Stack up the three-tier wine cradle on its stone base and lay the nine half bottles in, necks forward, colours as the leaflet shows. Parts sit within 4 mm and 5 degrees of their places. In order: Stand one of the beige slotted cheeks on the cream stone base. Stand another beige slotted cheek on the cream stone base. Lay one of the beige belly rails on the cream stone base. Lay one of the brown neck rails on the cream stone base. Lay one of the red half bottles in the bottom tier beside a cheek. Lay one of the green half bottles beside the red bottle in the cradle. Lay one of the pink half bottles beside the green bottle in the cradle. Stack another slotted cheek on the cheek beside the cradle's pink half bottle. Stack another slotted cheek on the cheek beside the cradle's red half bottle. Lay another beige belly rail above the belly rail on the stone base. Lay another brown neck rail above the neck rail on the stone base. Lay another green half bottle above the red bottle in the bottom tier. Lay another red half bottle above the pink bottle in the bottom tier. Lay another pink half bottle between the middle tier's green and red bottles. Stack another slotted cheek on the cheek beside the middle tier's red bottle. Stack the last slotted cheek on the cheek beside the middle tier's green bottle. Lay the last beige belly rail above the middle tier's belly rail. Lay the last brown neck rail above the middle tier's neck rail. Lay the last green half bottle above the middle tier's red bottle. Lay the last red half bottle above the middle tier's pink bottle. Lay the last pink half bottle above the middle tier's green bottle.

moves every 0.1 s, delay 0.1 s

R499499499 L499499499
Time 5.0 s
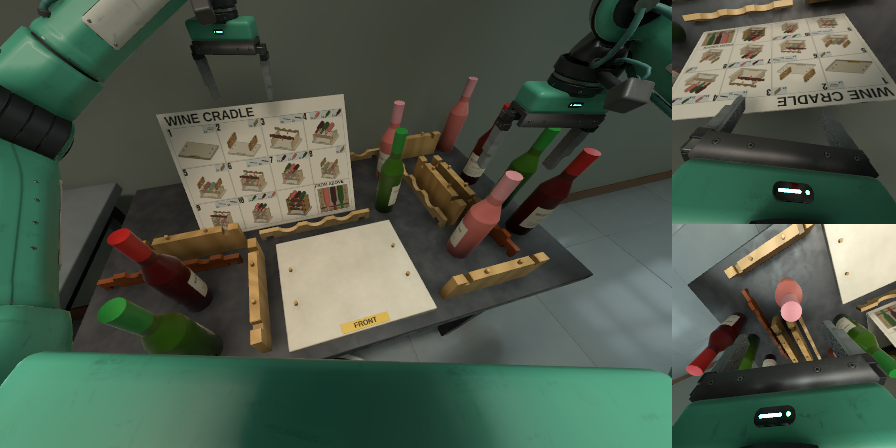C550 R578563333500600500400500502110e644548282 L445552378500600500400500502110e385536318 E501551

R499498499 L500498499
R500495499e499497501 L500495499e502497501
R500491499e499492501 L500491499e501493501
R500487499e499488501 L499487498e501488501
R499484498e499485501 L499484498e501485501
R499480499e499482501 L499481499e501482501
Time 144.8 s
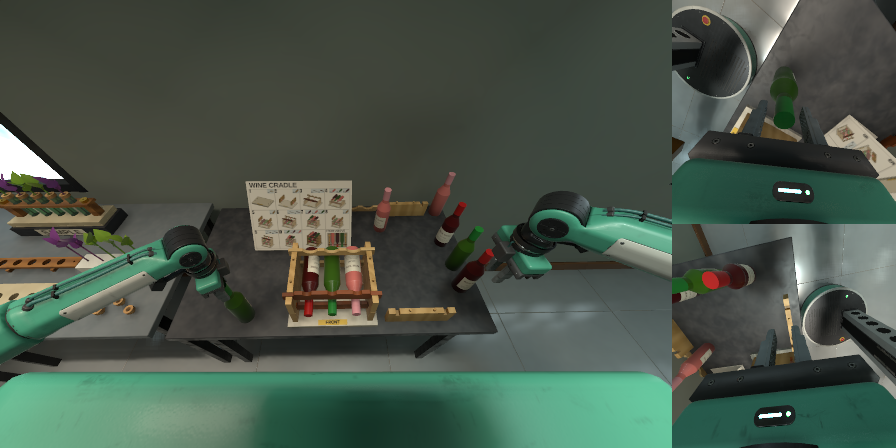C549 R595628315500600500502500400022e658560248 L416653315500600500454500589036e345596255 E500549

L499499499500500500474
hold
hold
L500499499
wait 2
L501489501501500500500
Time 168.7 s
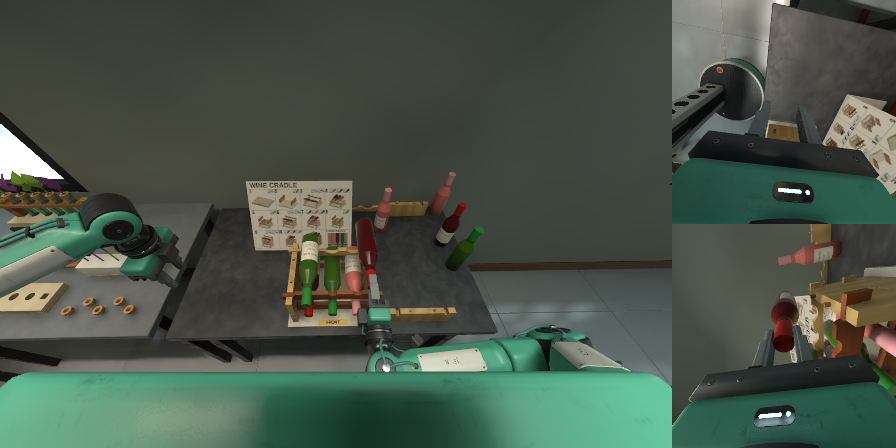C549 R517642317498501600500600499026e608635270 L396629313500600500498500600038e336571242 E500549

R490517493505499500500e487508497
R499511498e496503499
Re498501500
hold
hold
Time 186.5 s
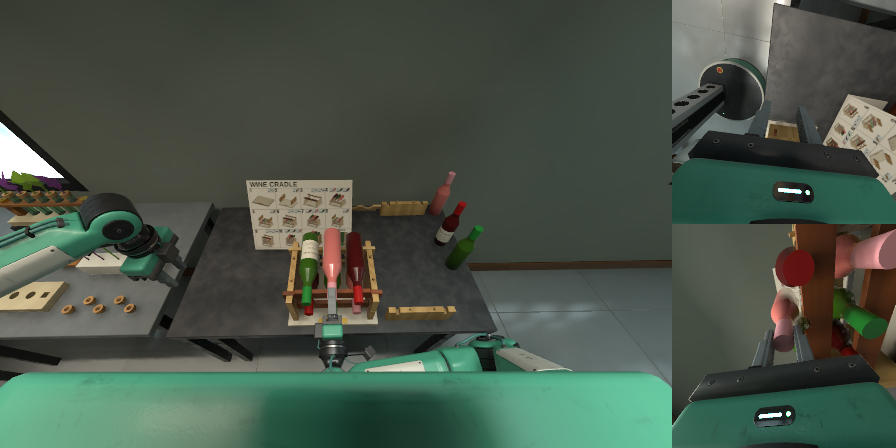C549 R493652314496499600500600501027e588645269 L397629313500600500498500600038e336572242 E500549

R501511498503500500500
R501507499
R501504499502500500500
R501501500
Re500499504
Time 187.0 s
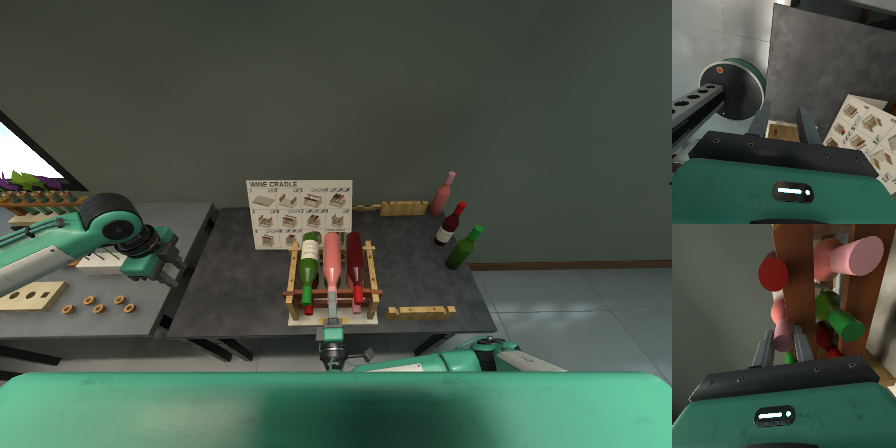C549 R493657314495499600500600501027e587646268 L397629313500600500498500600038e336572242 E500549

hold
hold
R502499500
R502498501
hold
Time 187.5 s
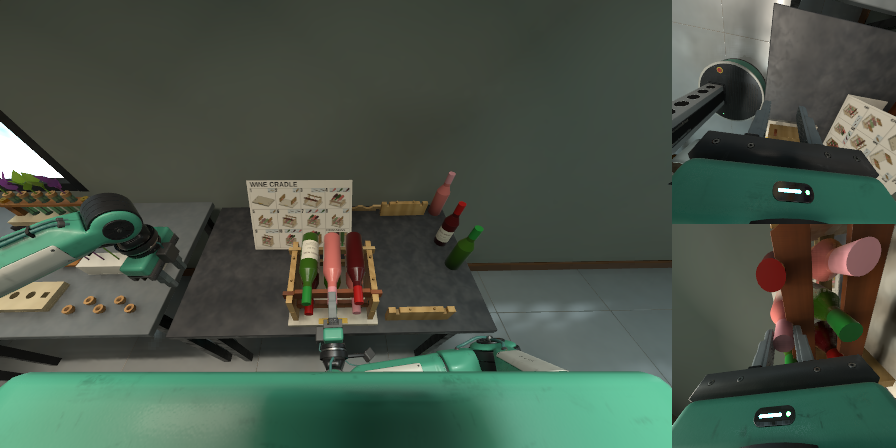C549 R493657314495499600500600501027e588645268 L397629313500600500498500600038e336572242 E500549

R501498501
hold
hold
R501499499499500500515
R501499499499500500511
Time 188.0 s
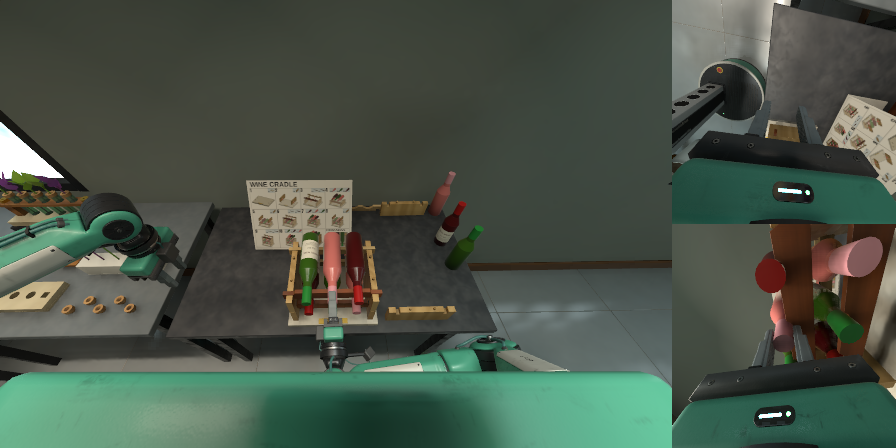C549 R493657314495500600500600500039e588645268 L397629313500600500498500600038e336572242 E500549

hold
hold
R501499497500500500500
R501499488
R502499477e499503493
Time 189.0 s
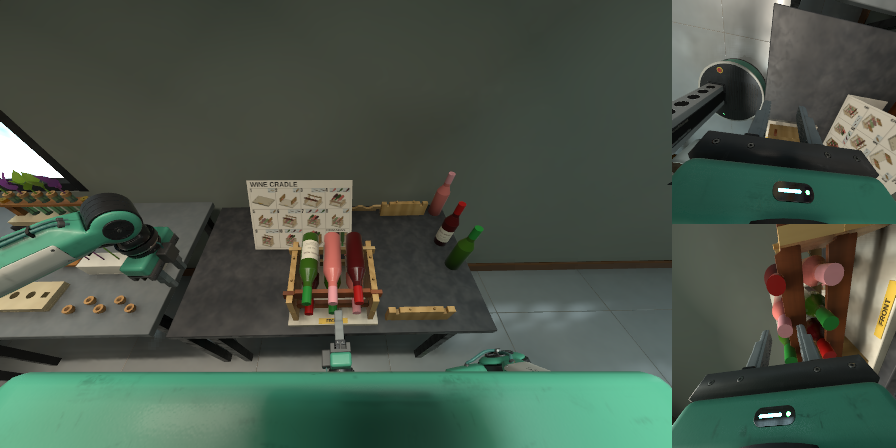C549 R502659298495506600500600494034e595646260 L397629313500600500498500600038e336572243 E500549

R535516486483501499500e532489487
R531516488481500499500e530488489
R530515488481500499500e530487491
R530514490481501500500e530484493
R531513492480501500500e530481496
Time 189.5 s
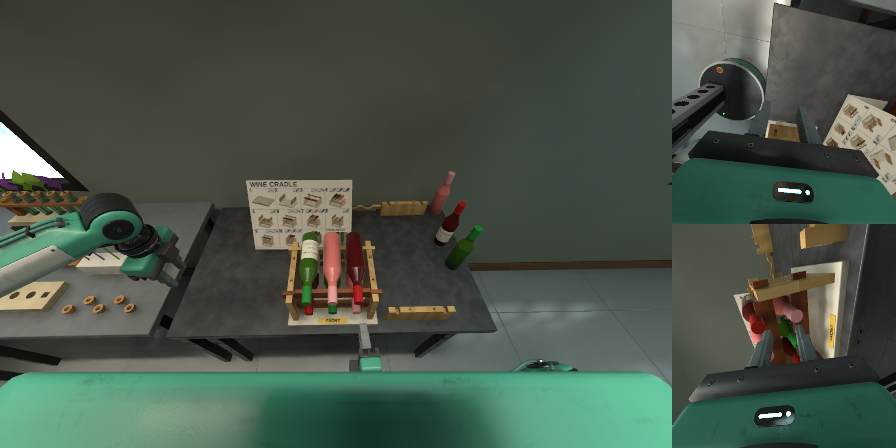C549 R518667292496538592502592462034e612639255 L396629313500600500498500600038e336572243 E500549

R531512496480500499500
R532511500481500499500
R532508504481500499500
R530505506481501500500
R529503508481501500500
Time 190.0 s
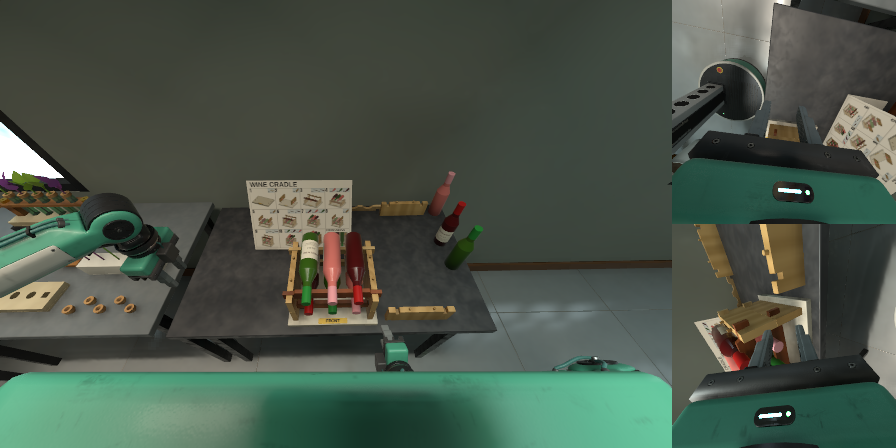C549 R533672293497568573503574432034e627626256 L396629313500600500498500600038e336572243 E500549

R529502509480500499500
R528499511480500499500e524466515
R527497512481501499500e521466516
R525495514481501500500
R525495514480500500500
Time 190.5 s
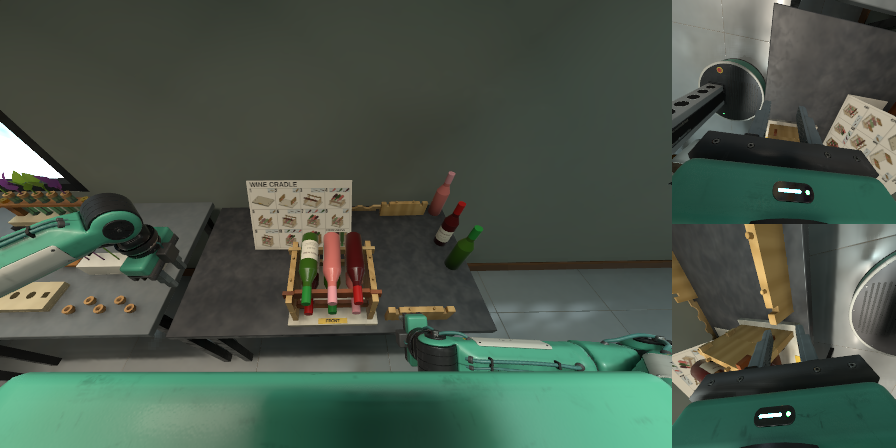C549 R547672299499589546503546411034e639609262 L396629313500600500498500600038e336572242 E500549

R524495514480500500500
R524495514480500499500
R525496514480501499500
R526496514480501500500
R526500516483500500500
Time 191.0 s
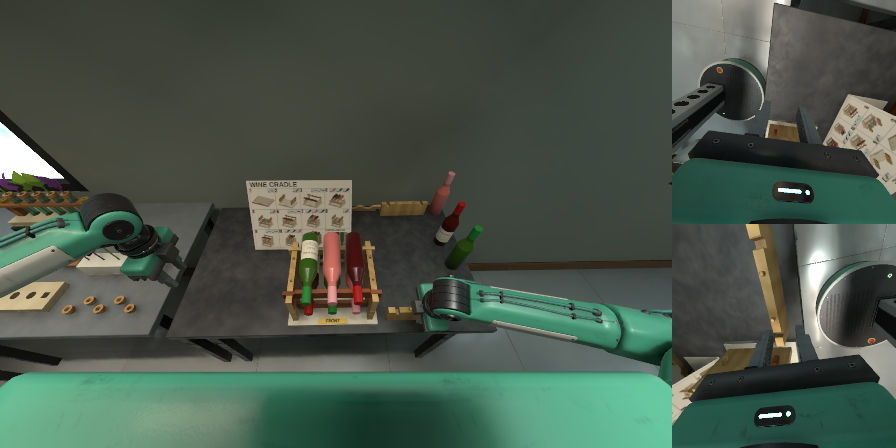C549 R560670307500599512502512401034e644596267 L396629313500600500498500600038e336572242 E500549

R525505517487500500500
R518512513493500500500
R509517506497500500500
R502513501
hold
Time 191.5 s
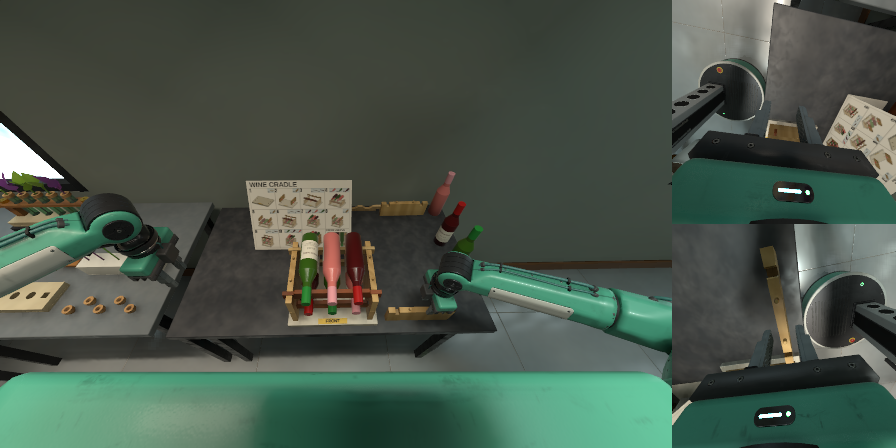C549 R567676313500600499503499400034e644594268 L396629313500600500498500600038e336571242 E500549

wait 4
R500500499
hold
hold
hold
R500513500
R500526501
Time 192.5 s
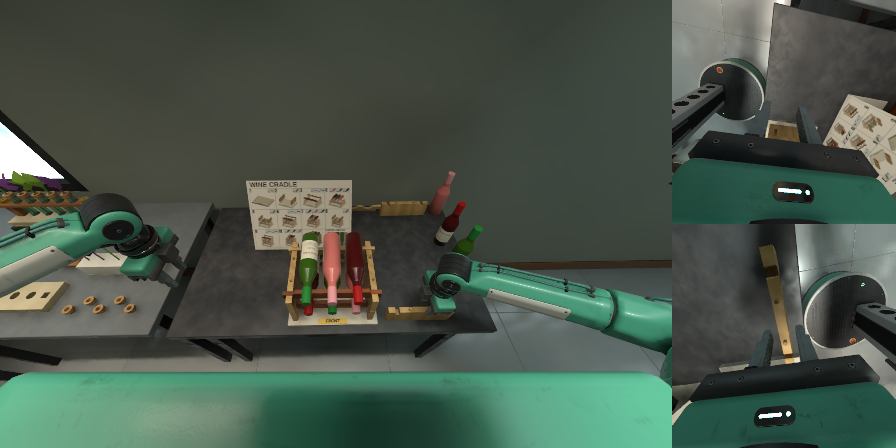C549 R567676313500600500503500400034e644595268 L396629313500600500498500600038e336571242 E500549

R500533501
R500532502
R499526500
R499518500501501500500
R499509499
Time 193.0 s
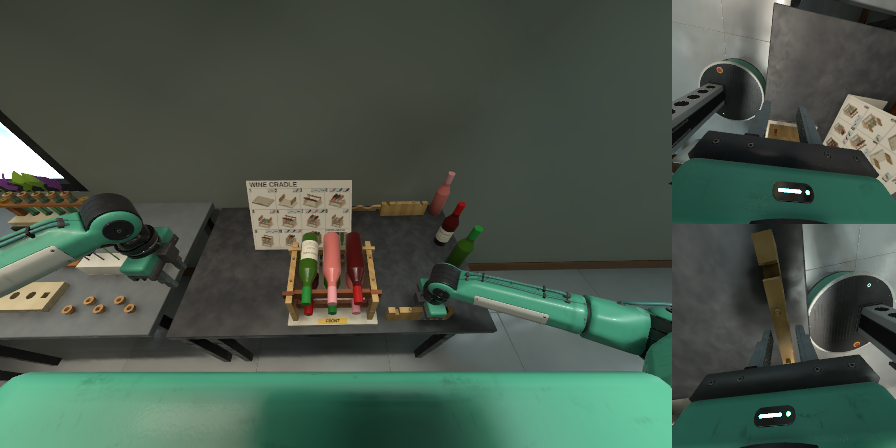C549 R567692314500600499503499400034e640602269 L396629313500600500498500600038e336571242 E500549

R500504499
hold
hold
R501499500500500500466
hold
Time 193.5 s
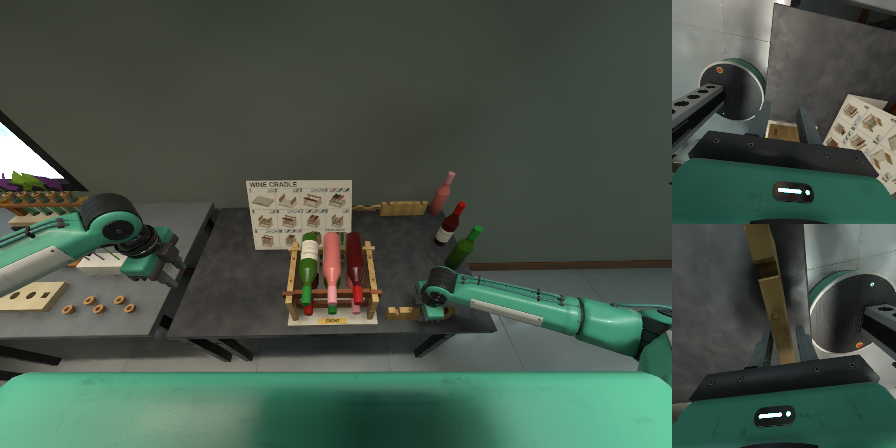C549 R566694314500600500502500400034e640603269 L396629313500600500498500600038e336571242 E500549

hold
hold
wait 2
R500487499500499500500
R500476499500498500500
R500472500500495500500
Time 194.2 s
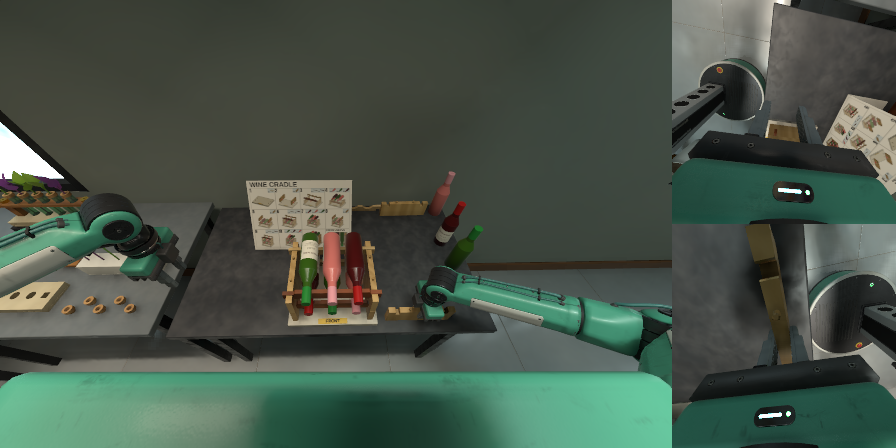C549 R567690314500600500503500400018e641601269 L396629313500600500498500600038e336571242 E500549

R500476499500493500500
R500485499
R500494499
hold
hold
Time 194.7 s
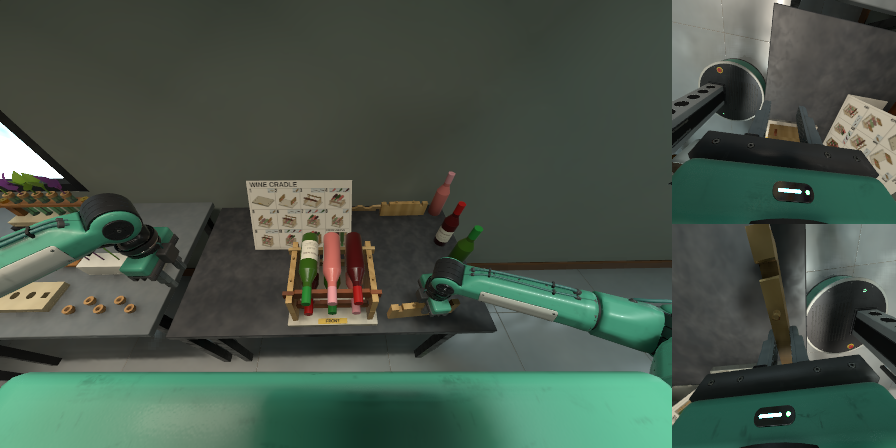C549 R566683314500600500509500400018e642598269 L396629313500600500498500600038e336571242 E500549

R500489499500496500500
R500479499500492500500
R499472500500487500500e505485505
R498470500500483500500
R497467501500480500500
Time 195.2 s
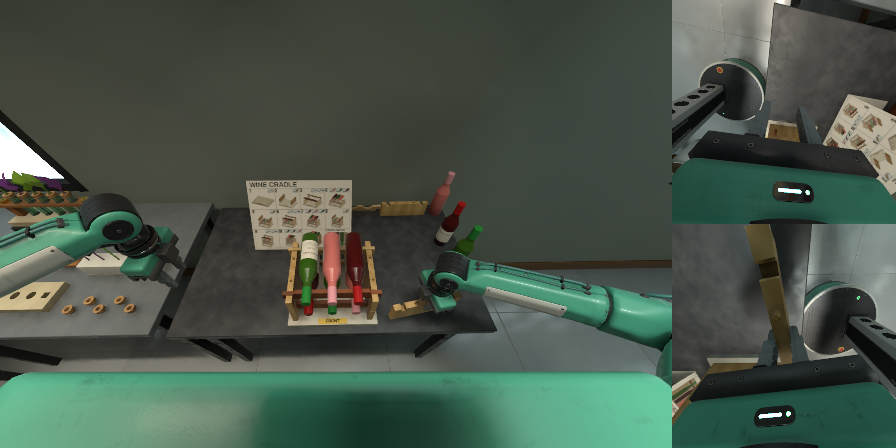C549 R566673314500600500526500404018e644593270 L396629313500600500498500600038e336571242 E500549

R496466502500479500500
R494467503500480500500
R492468503500480500500
R489470505500480500500
R485473507500480500500
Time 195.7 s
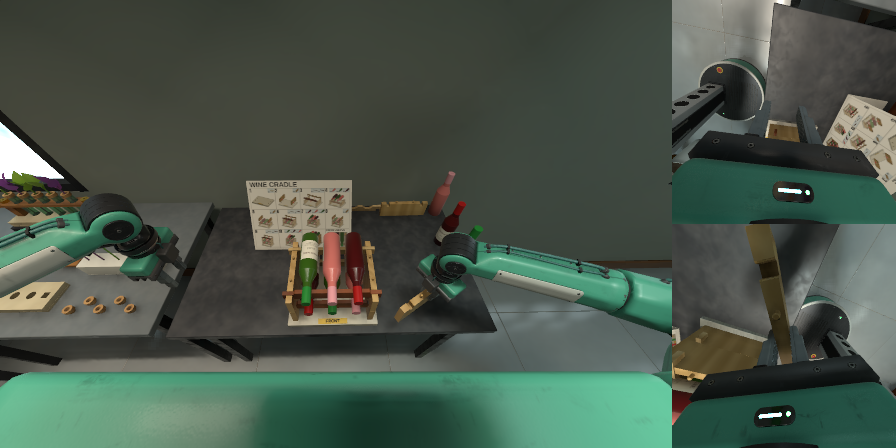C549 R562656316500600500560500420018e644588275 L396629313500600500498500600038e336571242 E500549

R481477510500480500500
R478481512500480500500
R476485513500480500500
R475487514500480500500
R474488515500480500500
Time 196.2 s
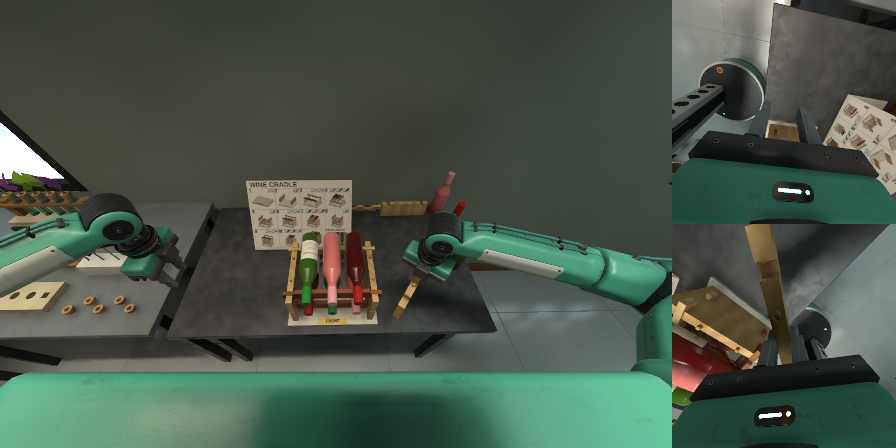C549 R551647323501600500584499446018e636588287 L396629313500600500498500600038e336571242 E500549

R474488515500480501500
R474489514501480501500
R474488514501480500500
R474488513500480500500e476495527
R474489514500481500500
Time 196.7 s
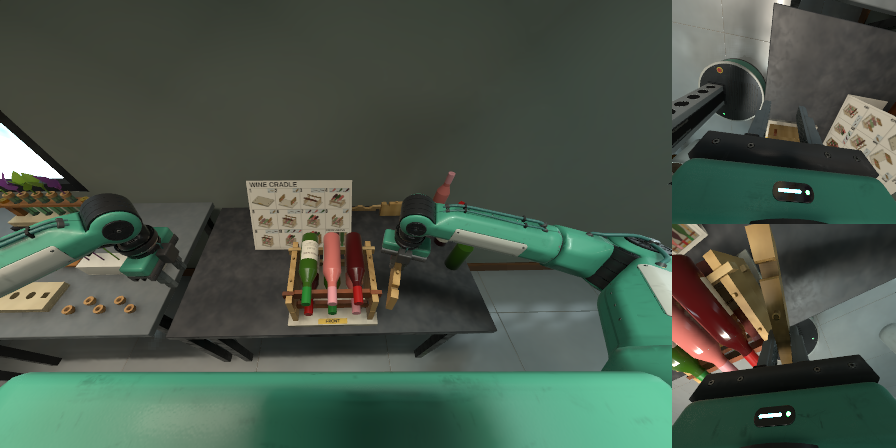C549 R537642331500600500598500480018e625588300 L396629313500600500498500600038e336571242 E500549

R471492515500482501500
R470496516501485501500
R478504512501490500500
R488511506
R496509501
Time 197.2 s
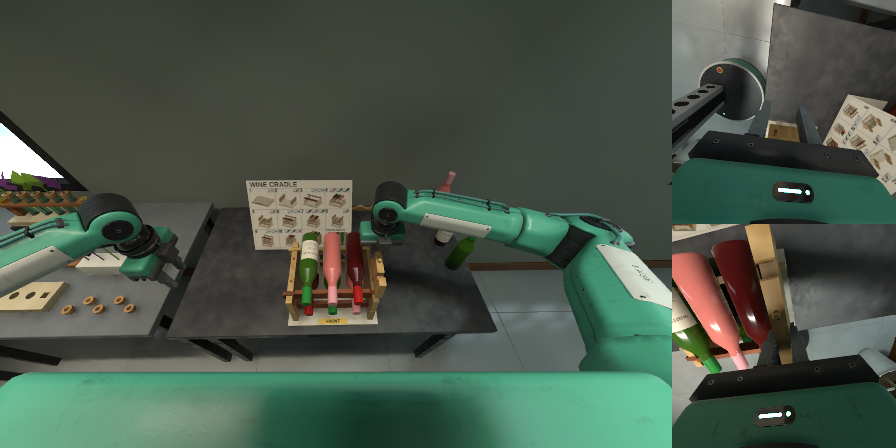C549 R525642337501600500600499502018e614588309 L396629313500600500498500600038e336571242 E500549

R500503499
hold
hold
R501501499
R502503498
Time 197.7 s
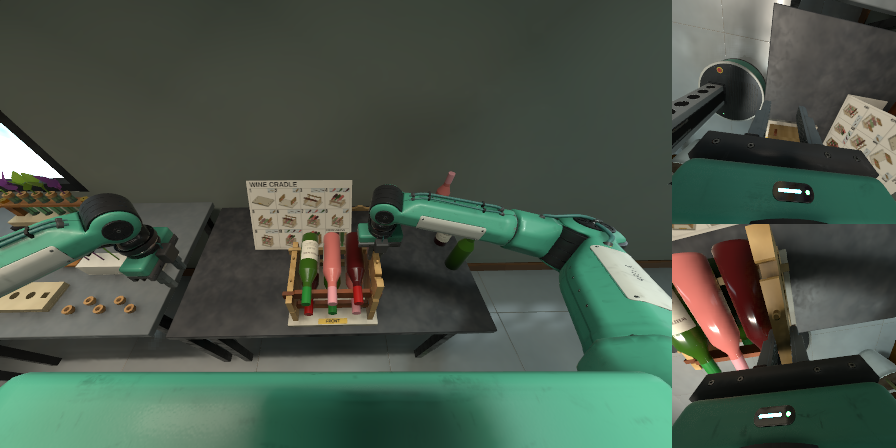C549 R524644337500600500600500502018e613589309 L396629313500600500498500600038e336571242 E500549

R502505498
R502506499
R501507499500499500500
R501507499
R501507499
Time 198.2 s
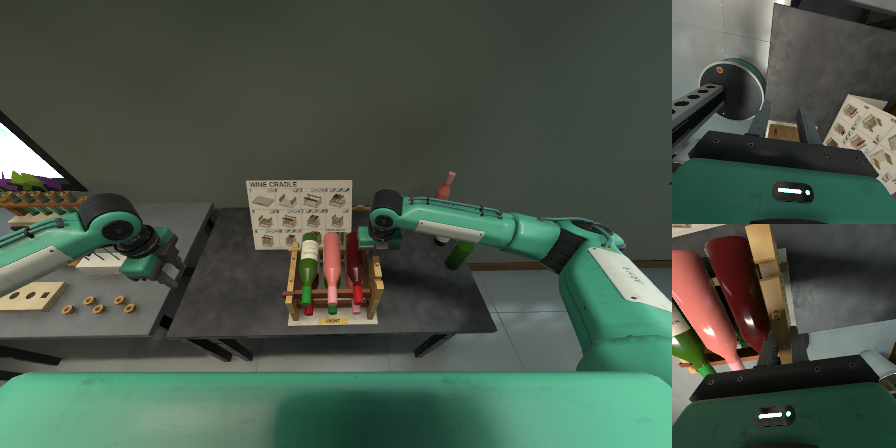C549 R525647337500600500600500503018e613591309 L396629313500600500498500600038e336571242 E500549

R501505499
hold
hold
R501501499500500500514
R501501499500500500511
hold
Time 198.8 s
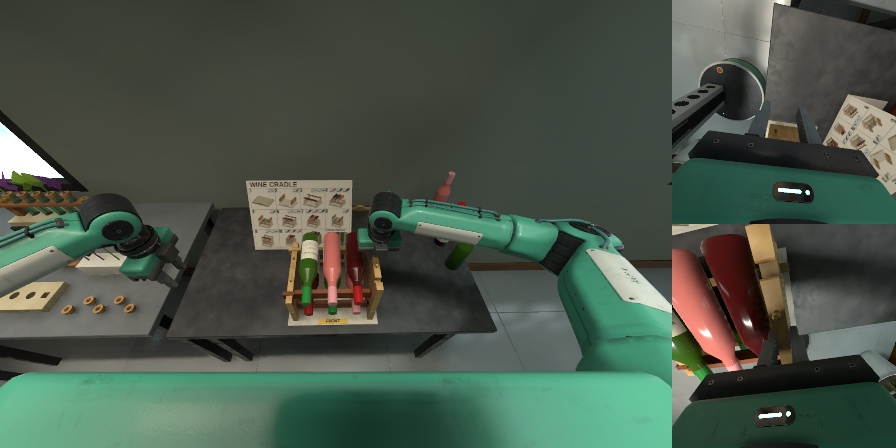C549 R525649337500600500600500503031e613591309 L396629313500600500498500600038e336571242 E500549

hold
R501493499
R501482499
R502468500500502500500
R504455502500506500500
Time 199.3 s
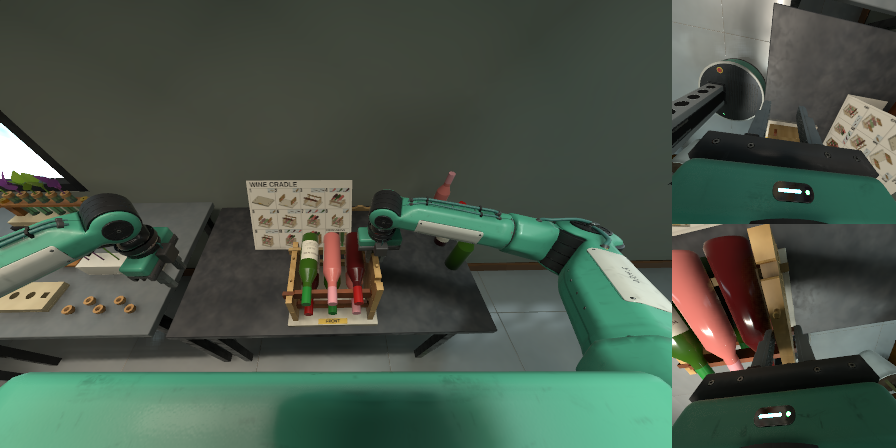C549 R525644337500600500600500503029e613589309 L396629313500600500498500600038e336571242 E500549

R509453507500511500505
R515460513500515500500
R521476518500517500500
R525491523500518500500
R527504526500519500500
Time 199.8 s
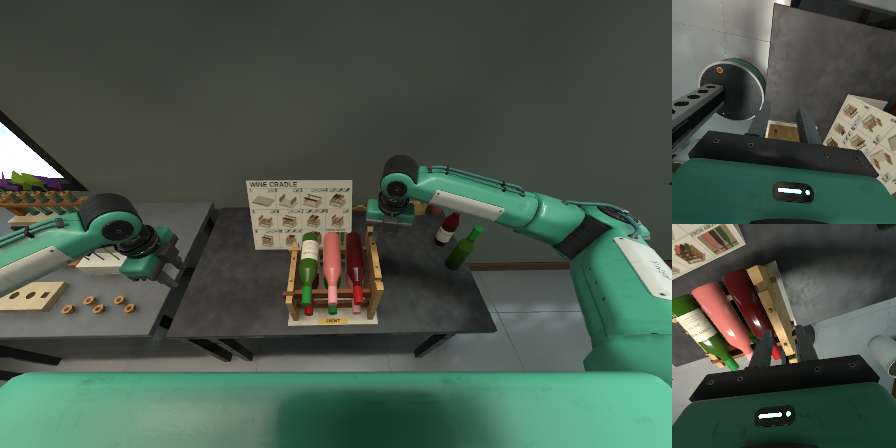C549 R531626344500600500598500480034e618581309 L396629313500600500498500600038e336571242 E500549

R527514527500520500500
R525519526500520500500
R524521524500519500500
R523520524501519500500
R523520524501519500500e502504497
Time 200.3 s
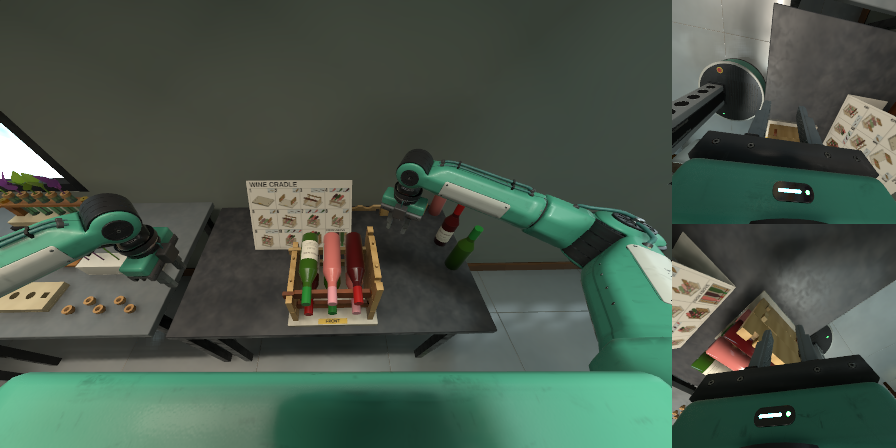C549 R544635358500600499585499447034e621584305 L396629313500600500498500600038e336571242 E500549

R524520524501519500500
R525520524500519500500
R525520523500519500500
R525519523501519500500
R525519523501519500500
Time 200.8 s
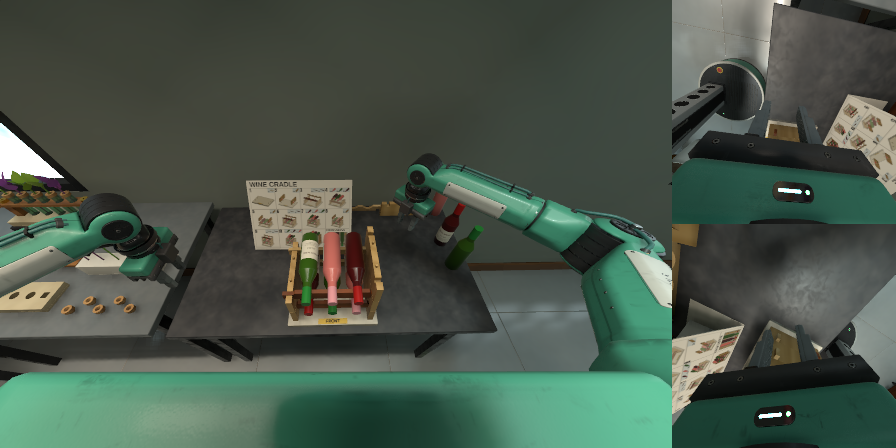C549 R556645371500600499562499421034e621587304 L396629313500600500498500600038e336571242 E500549

R525518524501519500500
R524519524501519500500
R523520523501520500500
R523521523500519500500
R523521523500519500500
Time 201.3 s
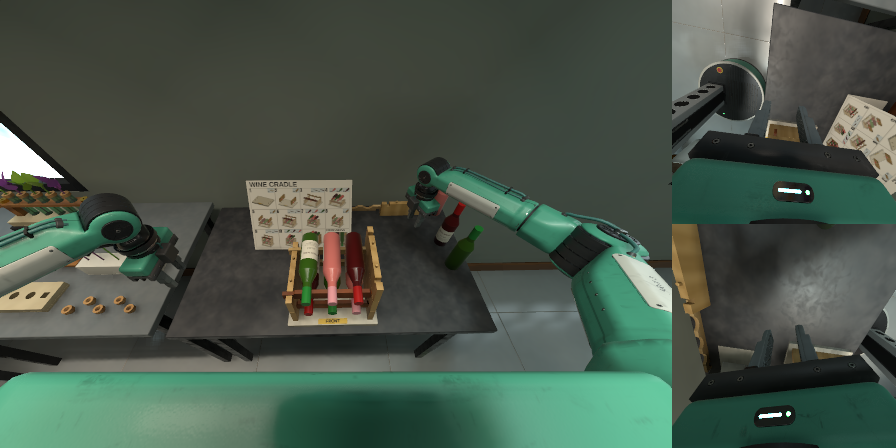C549 R568656384500600500531500405034e617591306 L396629313500600500498500600038e336571242 E500549

R525523524501518500500
R527524526501517499500
R525522523501513499500
R519518517501507500500
R512512510
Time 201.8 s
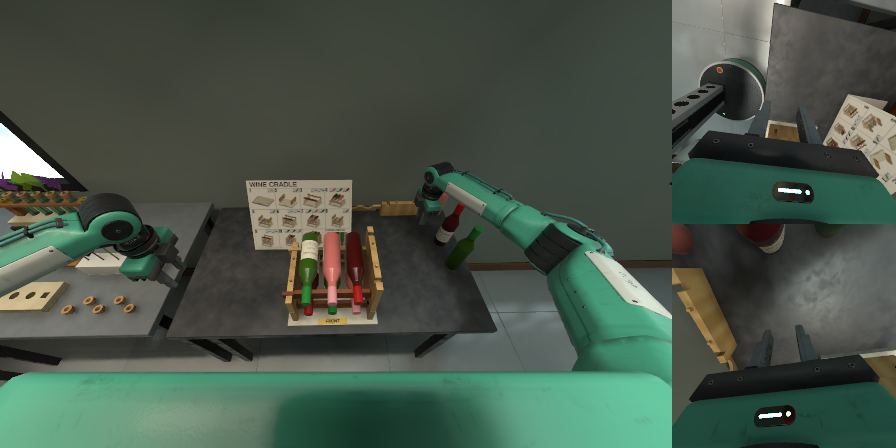C549 R581668397500600500503500400034e608594310 L396629313500600500498500600038e336571241 E500549

R506505504
hold
hold
hold
B503500500
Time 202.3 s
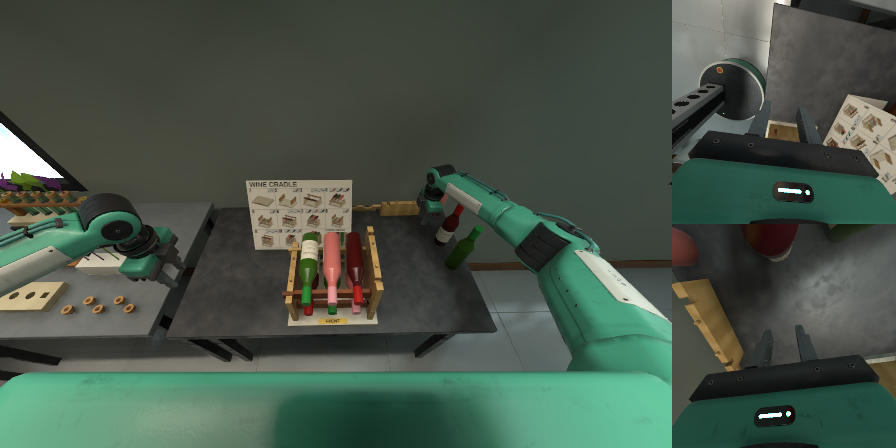C549 R583670399500600500502500400034e607595310 L396629313500600500498500600038e336571242 E500549

B511500501
B524501502
B535501502
B544501503
B550501504
